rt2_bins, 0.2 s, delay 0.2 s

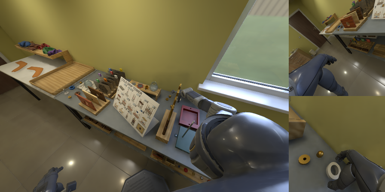R 547 -624 31, 6 -5 -100, 79 -60 8, 74, tips 15 3 125, 24 91 126, 6 91 125, -10 40 66, -21 40 59. L 297 296 125, 12 4 -99, -95 -28 -13, 96, tips 15 12 123, 21 -106 124, 4 -106 125, -13 -107 122, -28 -104 102. Base. Head -26 46. Camera 105 -37 732, 63 -30 -72, -44 -90 0

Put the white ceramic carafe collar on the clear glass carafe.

0 128 129 126 128 128 128 59 128 128 128 128 128 128 128 128 128 128 128 128 128 128 128 128 128 128 128 128 128 0 128 128 128 128 128 128 128 128 128 128 128 128 128 128 128 128 128 128 128 128
